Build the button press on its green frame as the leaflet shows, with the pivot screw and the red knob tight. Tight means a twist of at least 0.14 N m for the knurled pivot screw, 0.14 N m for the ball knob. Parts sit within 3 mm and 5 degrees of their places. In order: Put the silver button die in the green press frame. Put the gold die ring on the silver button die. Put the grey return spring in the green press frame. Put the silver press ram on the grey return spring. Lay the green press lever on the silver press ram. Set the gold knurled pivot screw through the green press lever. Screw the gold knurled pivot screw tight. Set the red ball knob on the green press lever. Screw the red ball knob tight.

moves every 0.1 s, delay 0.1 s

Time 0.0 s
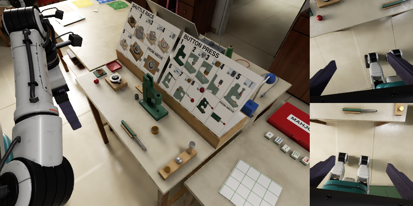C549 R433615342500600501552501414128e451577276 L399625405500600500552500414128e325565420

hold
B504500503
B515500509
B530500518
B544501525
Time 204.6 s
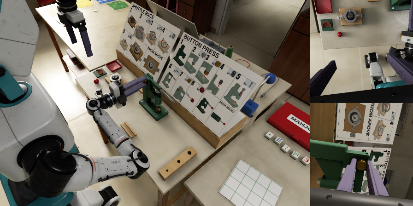C549 R486660426579500561500400500024e479677328 L416625440500600500567500426128e341565441

R500500500500500500496
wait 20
R500500500506500505500
R500500500519500514500
R500500500528500521500
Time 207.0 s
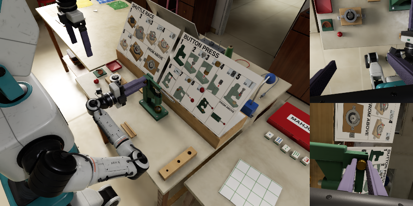C549 R486660426579500562506400493023e478678328 L416625440500600500567500426128e341565441

R500500500530500524500
R500500500531500524500
R500500500531500524500
R500500500531500524500
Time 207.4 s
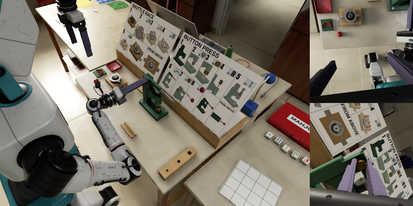C549 R486660426579500562539423450023e471684325 L416625440500600500567500426128e341566441

R500500500531500523500
R500500500531500523500
R500500500531500524500
R500500500531500524500
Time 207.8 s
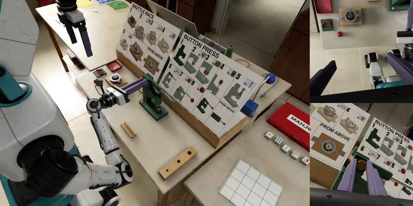C549 R486660426579499562559472424023e462689323 L416625440500600500567500426128e341566441

R500500500531500524500
R500500500531500524500
R500500500531500523500
R500500500531500523500
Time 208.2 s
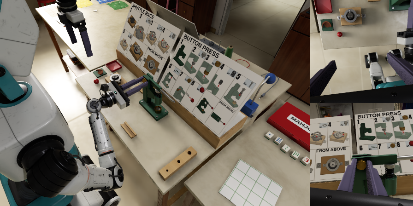C549 R486660426579499561558531425023e453693321 L416625440500600500567500426128e341566441

R500500500531500524500
R500500500500500500500
hold
hold
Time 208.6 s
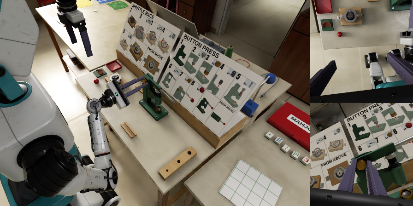C549 R486660426579499561553552432023e447695320 L416625440500600500567500426128e341565441

hold
hold
R500500500500500500514
hold
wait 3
